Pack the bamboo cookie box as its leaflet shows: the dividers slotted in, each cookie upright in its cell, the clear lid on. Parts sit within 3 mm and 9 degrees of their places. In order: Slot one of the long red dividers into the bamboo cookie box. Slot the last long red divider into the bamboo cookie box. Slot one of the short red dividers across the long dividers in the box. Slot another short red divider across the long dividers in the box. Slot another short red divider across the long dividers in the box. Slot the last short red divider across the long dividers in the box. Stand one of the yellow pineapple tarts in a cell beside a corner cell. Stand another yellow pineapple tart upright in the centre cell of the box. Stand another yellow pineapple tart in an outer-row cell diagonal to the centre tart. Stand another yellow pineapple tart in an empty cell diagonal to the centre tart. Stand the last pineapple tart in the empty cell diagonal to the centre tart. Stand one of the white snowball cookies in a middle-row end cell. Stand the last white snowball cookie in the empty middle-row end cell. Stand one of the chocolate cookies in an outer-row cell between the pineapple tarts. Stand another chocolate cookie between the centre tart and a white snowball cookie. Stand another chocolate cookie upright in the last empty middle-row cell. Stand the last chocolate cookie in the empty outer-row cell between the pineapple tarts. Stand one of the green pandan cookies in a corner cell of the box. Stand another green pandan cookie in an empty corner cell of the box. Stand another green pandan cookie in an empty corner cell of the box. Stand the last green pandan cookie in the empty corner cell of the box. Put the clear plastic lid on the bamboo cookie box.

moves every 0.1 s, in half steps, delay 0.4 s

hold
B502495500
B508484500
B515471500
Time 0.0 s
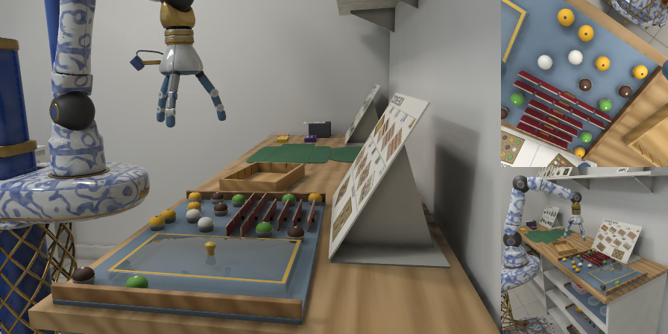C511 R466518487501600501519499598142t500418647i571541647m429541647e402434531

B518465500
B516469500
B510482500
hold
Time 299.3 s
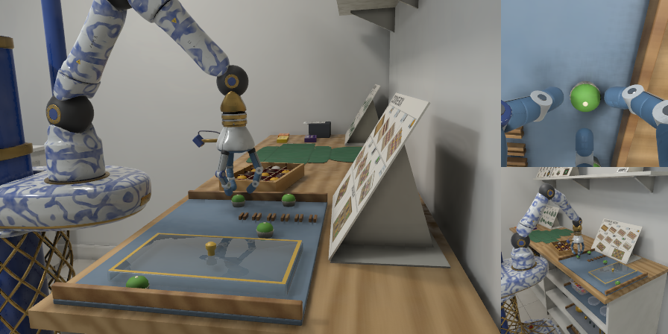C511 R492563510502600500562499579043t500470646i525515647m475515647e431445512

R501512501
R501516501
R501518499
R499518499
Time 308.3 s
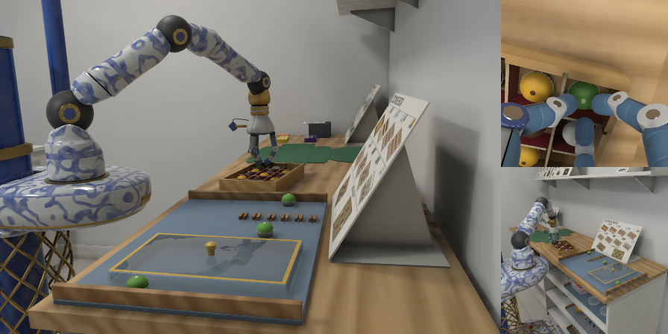C511 R508564605502600500562499579013t500485646i513508645m488507646e452467557

Rt500503499i496497498m505497498
Rt500501500i499499500m501499500
Rt500503499i496498498m504498498
R499498499t500499501i502501502m496502502
R496500499
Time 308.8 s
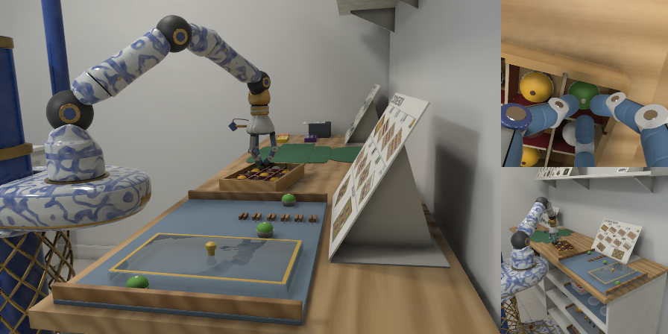C511 R508564605502600500562499579009t500486646i512507646m490506645e452467557

R494502497
R496502499
hold
hold
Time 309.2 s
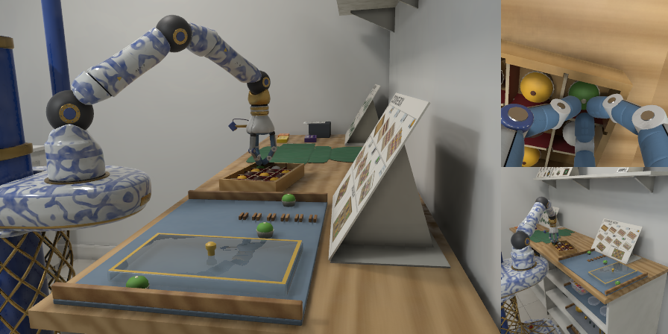C511 R508564605502600499562499579009t500487646i511506646m490506646e451467557

R499500499
R497502500
R499504501
R499504501
R500504500
hold
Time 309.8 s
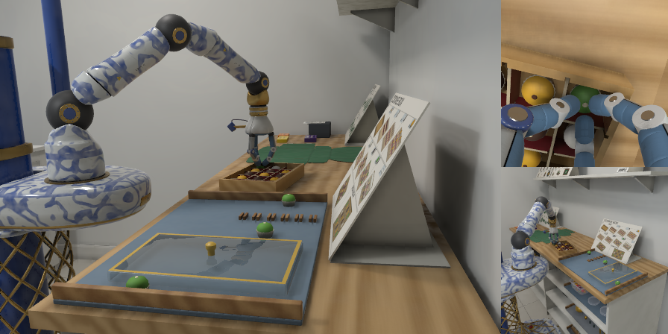C511 R507565604502600499562499579011t500487646i512507647m488507647e451466557

hold
R500500500
hold
hold
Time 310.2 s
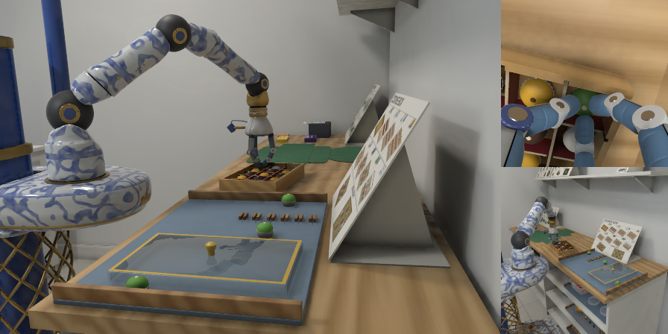C511 R507566605502600500562499579011t500487646i512507647m489507647e451467557

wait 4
R501500501
R503500503m499501500
R504500504
hold
R502500504
Rm501500500
hold
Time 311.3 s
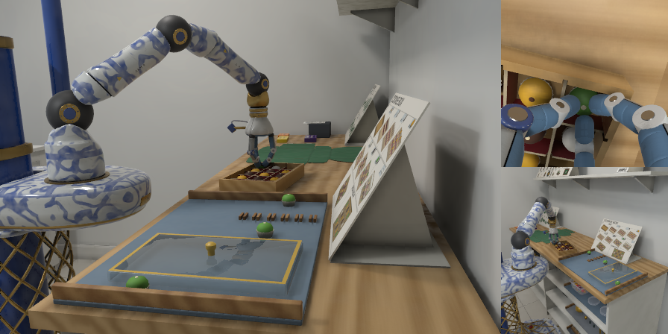C511 R508566605502600499562499579011t500487646i512507647m488507647e452467557

hold
R499496499
R500490497
R501484499
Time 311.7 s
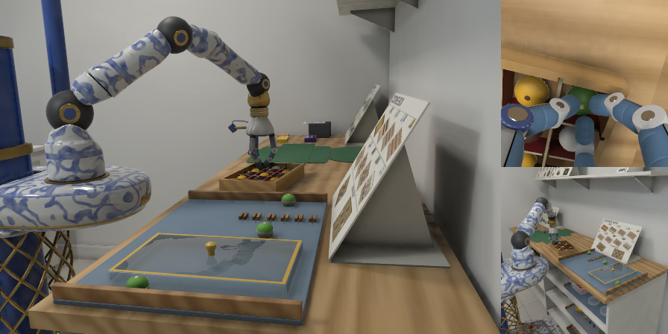C511 R508566606502600499562499579011t500486646i512507647m488507647e452468558

R500480500
R500478500
R500478500
R503482500
R500488500
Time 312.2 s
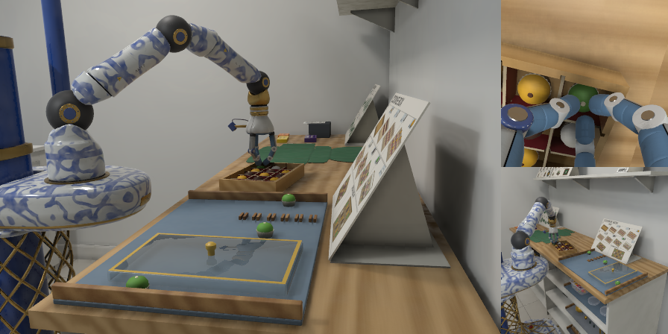C511 R508564606502600500562499579011t500486646i512507647m489507647e451467557

R500494500
hold
hold
R499504499
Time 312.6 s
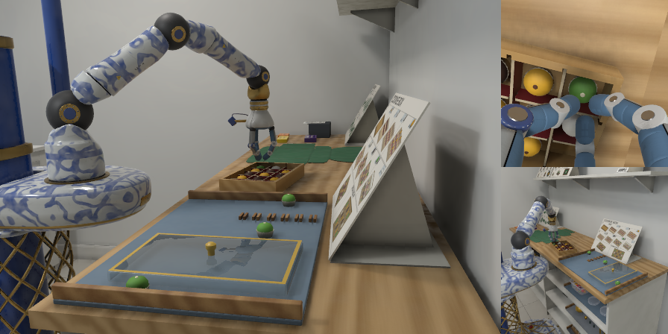C511 R508560606502600500562499579011t500486646i512507647m489507647e450465557

R496508496
R497512494
R498516496
R500518500
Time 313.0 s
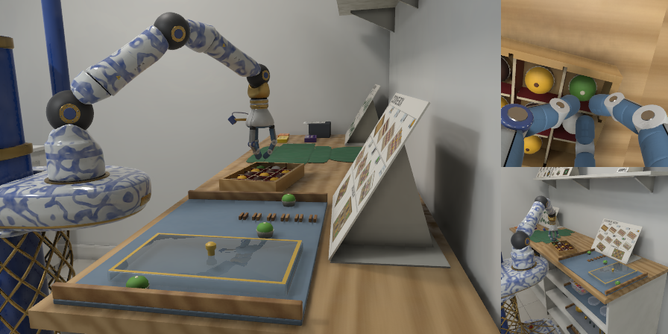C511 R508559606502600500562499579011t500486646i512507647m489507647e450465557

R500516500
R500512500
R499510499
R500506500
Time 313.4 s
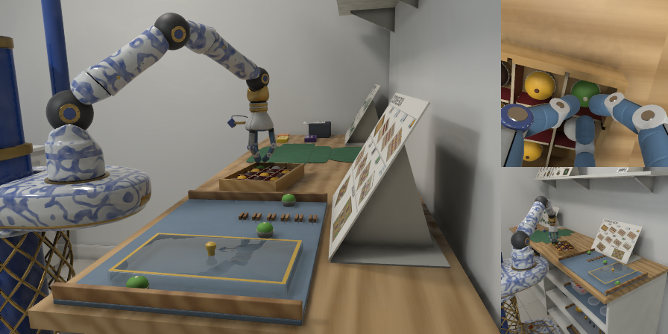C511 R507563605502600499562499579011t500486646i512507647m489507647e451466557

R500502500
hold
hold
hold
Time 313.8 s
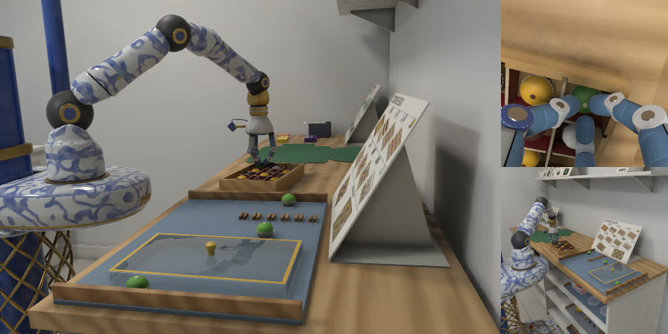C511 R507565605502600499562499579011t500486646i512507647m489507647e451467557

R499502501
R499504501
hold
R500502500
R500504500
hold
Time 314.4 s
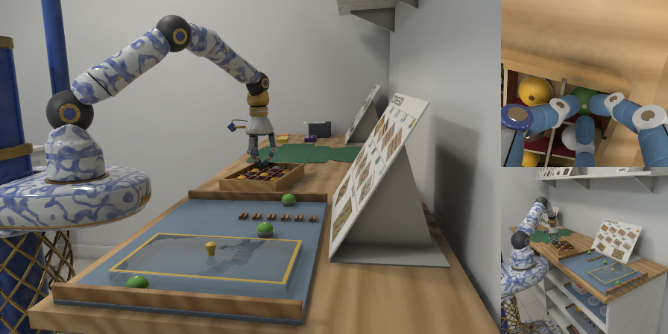C511 R507565605502600499562499579011t500486646i512507647m489507647e451467557

hold
Rm500499500
hold
hold
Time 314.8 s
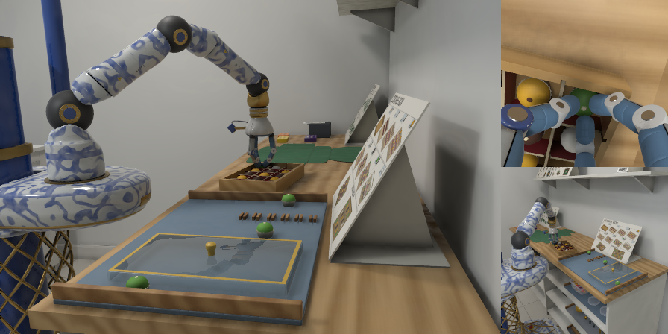C511 R507566605502600500562499579011t500486646i512507647m488507647e452467557

Ri499500499
hold
R501500501
R503500500i499500500
R503500500
R503500500
R504500501
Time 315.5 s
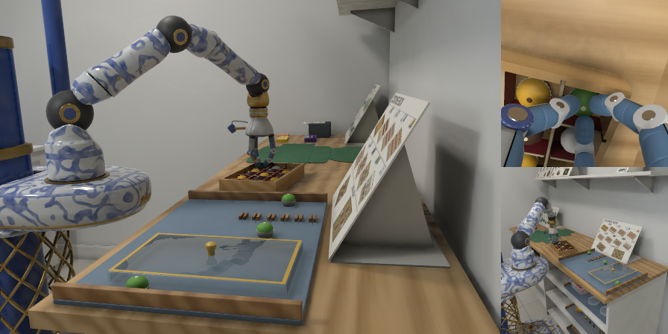C511 R507566605502600500562499579011t500486646i512507646m488507647e452467557

hold
hold
hold
R500496500
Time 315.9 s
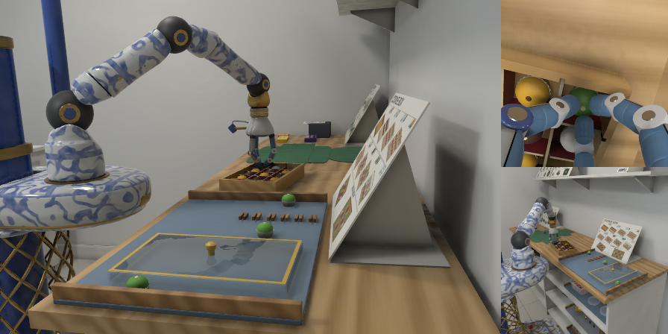C511 R508566605502600500562499579011t500486646i512507647m488507647e452468558

R500492500
R499484501
R497480500
R497478500
R500478500
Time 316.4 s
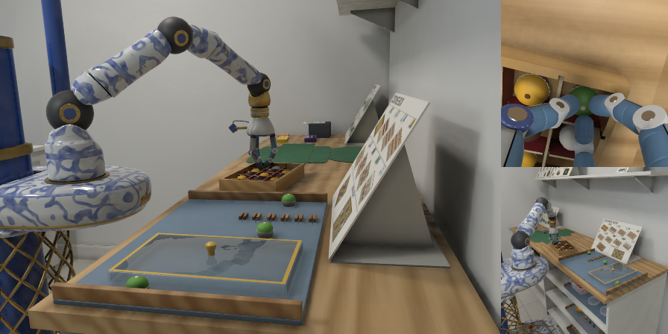C511 R508565606502600500562499579011t500486646i511507647m488506647e452468558

R503482500
R503488500
hold
R500498500
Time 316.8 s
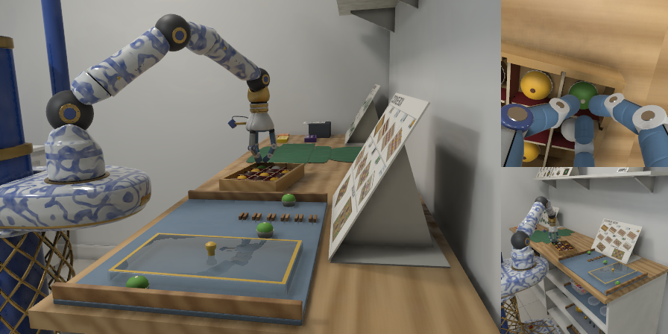C511 R508561606502600500562499579011t500486646i511507646m488506647e451466557

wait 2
R498500496
R497500492500504500500
R493500483500510500500
R490502478500514500500
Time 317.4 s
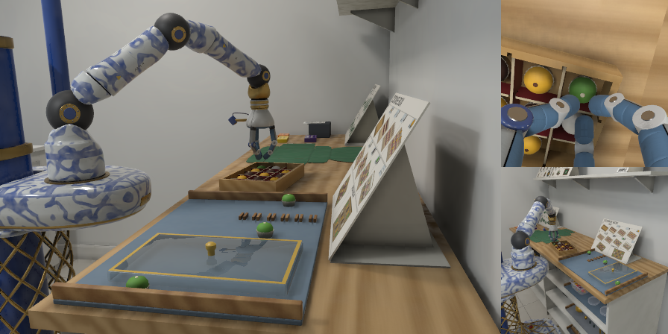C511 R508560606502600500562499579011t500486646i511507646m488506647e450466557

R487502469500518500500
R486502465500520500500
R485502463500520500500
R487504464500520500500
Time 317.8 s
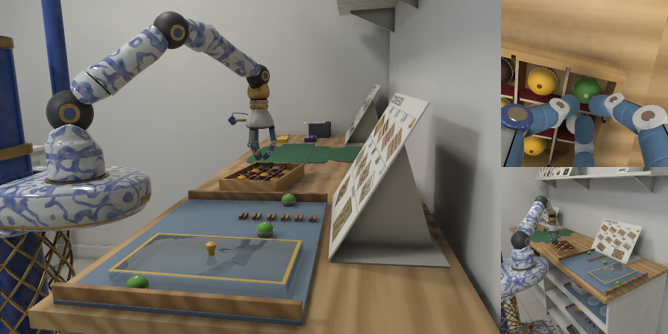C511 R507560603502600499565499576011t500486646i511507646m488506647e449463555

R490512472500516500500
R493520483500510500500
R498520493500506500500
R498516496
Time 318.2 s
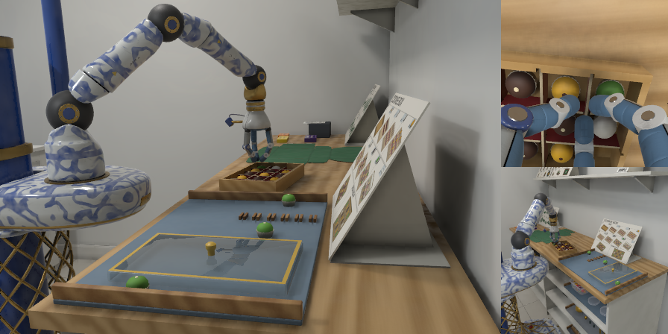C511 R505560596502600499575499566011t500486646i511507646m488506647e447459552

R500508497
hold
hold
hold
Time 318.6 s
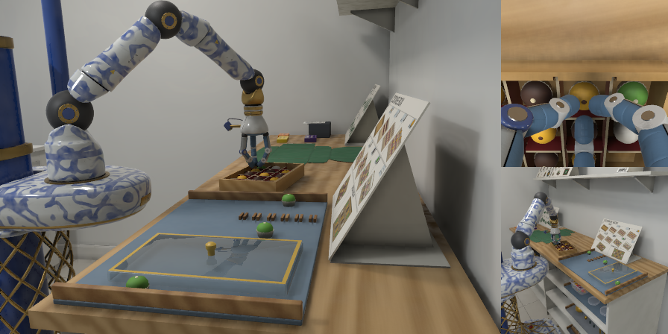C511 R504564593502600499580499560011t500486646i511507646m488506647e447459551

R499500501
R500502503
R500502503
R499502501
R499502501
hold
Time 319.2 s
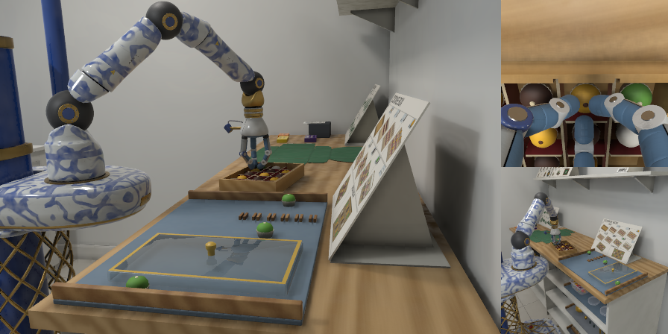C511 R504565593502600499580499560011t500486646i511507646m488506647e447459552

R500502500
hold
hold
hold
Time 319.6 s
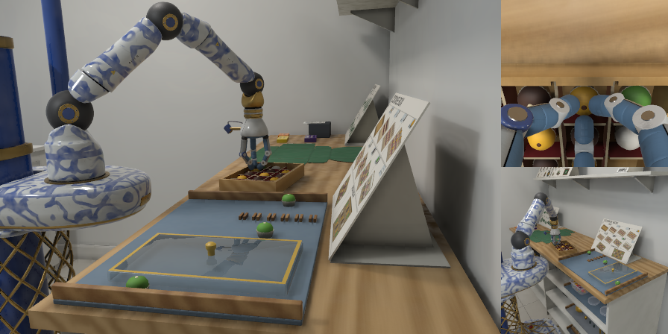C511 R504566593502600499580499560011t500486646i511507646m488506647e447460552

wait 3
R499500501
hold
R499500501
hold
hold
R499496499
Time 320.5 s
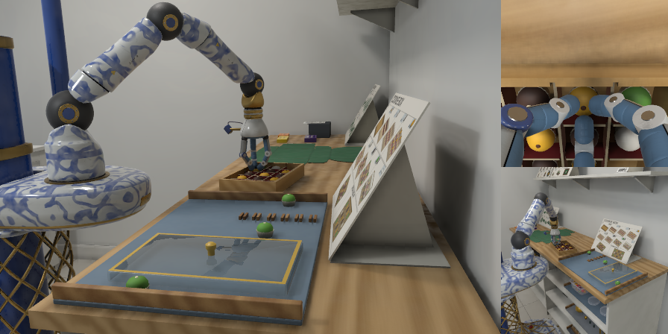C511 R503566594502600499580499560011t500486646i511507646m488506647e447460552

R499490499
R499484499
R500480500
R499478501
R499480501
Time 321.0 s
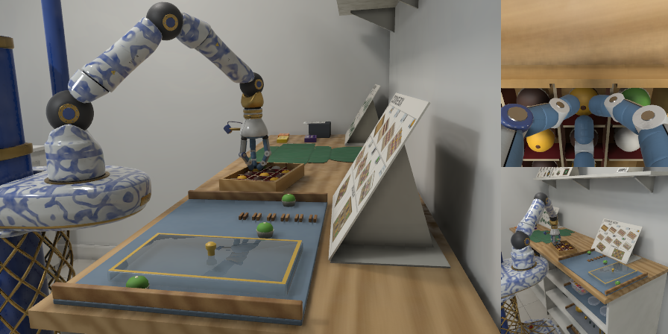C511 R503565593502600499580499560011t500486646i511507646m488506647e447459552

R500484500
R500490500
hold
hold
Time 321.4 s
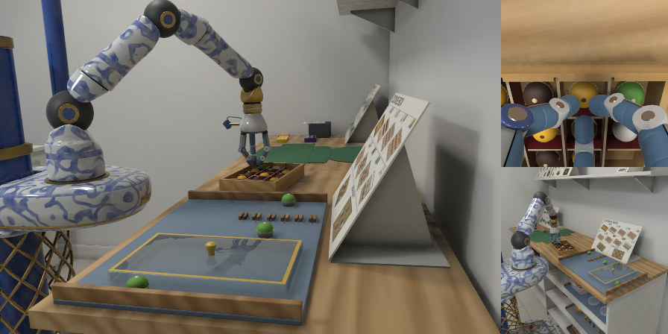C511 R503561594502600499580498560011t500486646i511507646m488506647e445457551

hold
R501494493t500494500i505503500m495503500
R503486484t500489500i510506500m490506500
R506476473500502500500t500485500i514508500m487508500
R508470464500506500500
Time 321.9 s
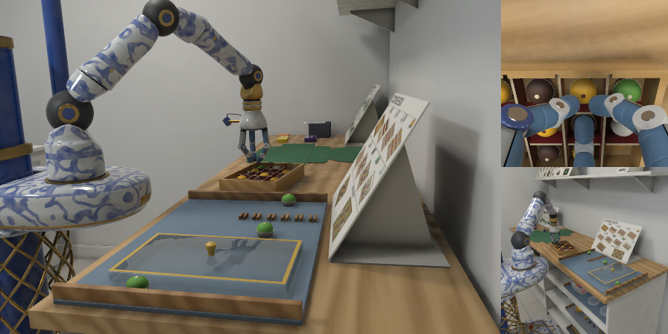C511 R503560594502600499580499560011t500486646i511507646m488506647e445457551

R512470448500514500500i506503500
R515472433500522500500
R516482428500528500500
R516492428500532500500
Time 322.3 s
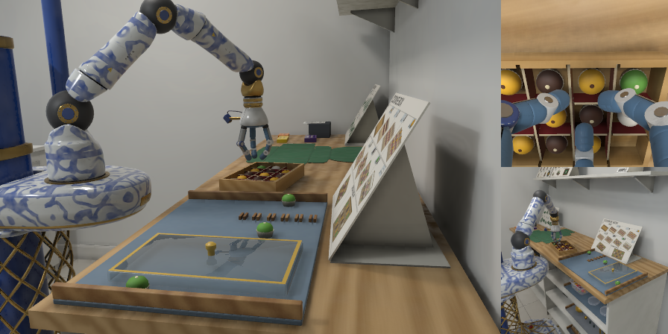C511 R504555589502600499581498559038t500472647i523514646m477513647e443454548

R515498433500534500500
R515498430499536501500
R515498430500536500500
R518500430500536500500
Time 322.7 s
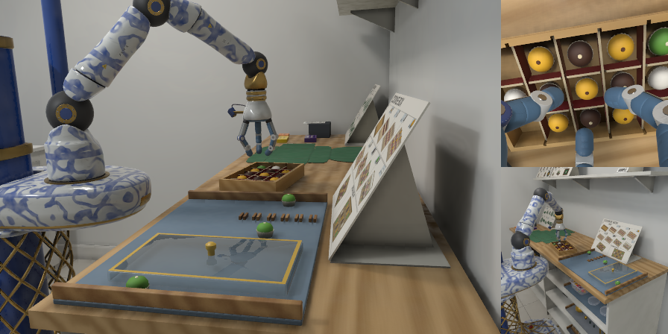C511 R507551574503600499591498542043t500470646i525515646m475515647e441451542

R516500428500536500500
R516500428500534500500
R515500430500534500500
R515500433500534500500
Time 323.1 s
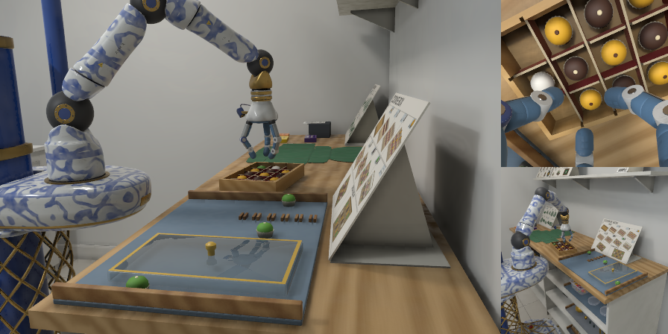C511 R511551559502600499598498517043t500470646i525515646m475515647e441450537

R515498433500534500500
R516496431500536500500
R516496431500536500500
R516498431499534499500
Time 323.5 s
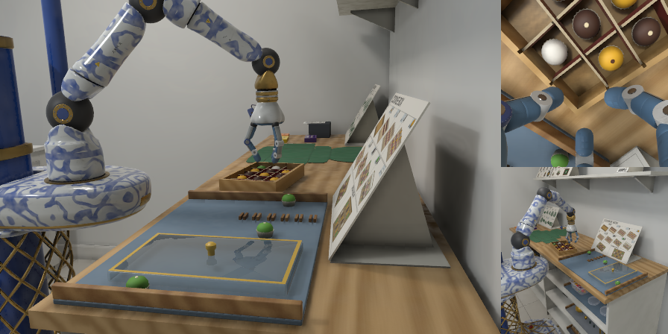C511 R515551545502600499600498492043t500470646i525515646m475515647e442451533

R516500431499534499500
R516500431500536500500
R516500431500534500500
R514502431500534500500
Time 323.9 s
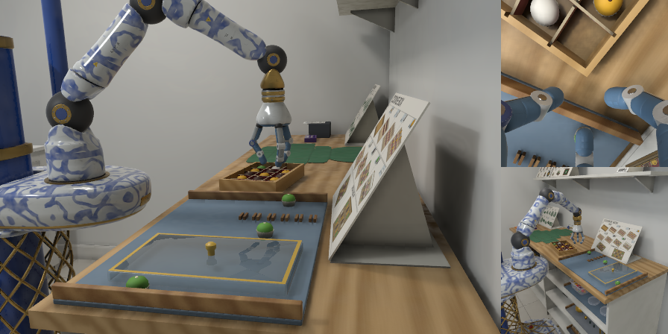C511 R518551530501600499594498467043t500470646i525515646m475515647e444452529

R512518438499530499500
R513536447499526499500
R510548466500514500500
R506546478500506500500
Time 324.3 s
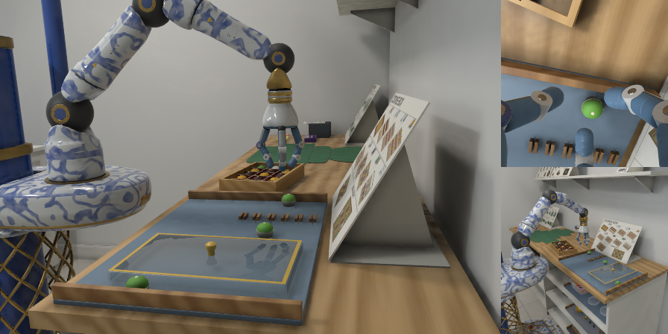C511 R521551515500600499583499444043t500470646i525515646m475515647e446455524

R502534489
R500522494
R500510497
hold
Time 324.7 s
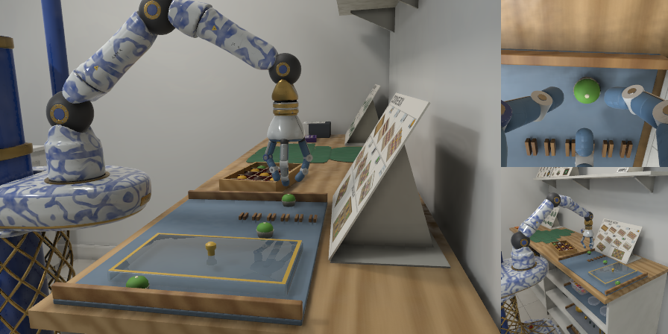C511 R523560507500600498575499434043t500470646i525515646m475515647e451460521

R500500500
hold
hold
R501502501
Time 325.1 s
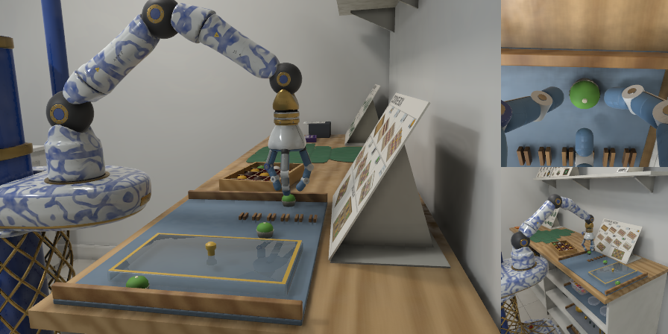C511 R523563506500600498575498434043t500470646i525515646m475515647e452461521

R502506504
R502510504
R500514503
R500518500
R500518500
R500516500
R500514500
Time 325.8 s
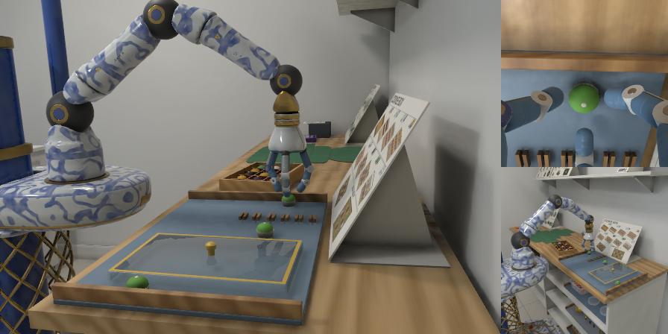C511 R524564507500600498575498434043t500470646i525515646m475515647e453462521

R500512500
hold
R500502500
hold
